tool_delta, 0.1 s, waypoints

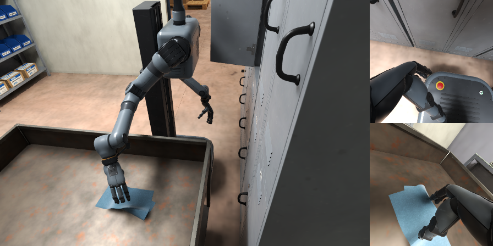R -316 836 613, 2 100 0, 35 -1 -94, 80, tips 17 -1 124, 28 95 127, 6 96 125, -17 96 121. L 91 1059 1383, -43 69 -58, -71 -65 -25, 96, tips 17 13 122, 29 -106 123, 6 -107 125, -18 -107 121. Camera 1501, -4 62 79, 100 6 0

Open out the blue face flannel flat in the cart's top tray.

R512505498500500524497t500501500i500503498m500499500r500498500 L500500500
